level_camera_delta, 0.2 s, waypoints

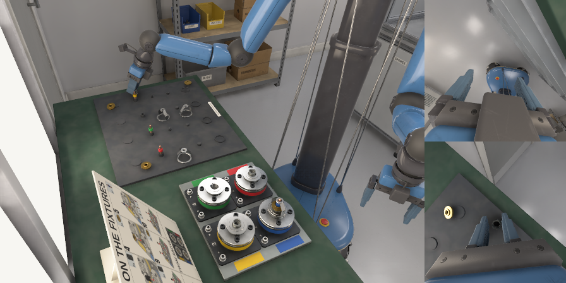R -295 666 1061, -41 91 10, 24 0 97, 30. L 462 658 492, 0 100 0, -87 0 49, 94. Base. Camera 704, 2 66 75, 100 -2 0

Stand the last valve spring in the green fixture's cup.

R500500500500500500472 L500500500
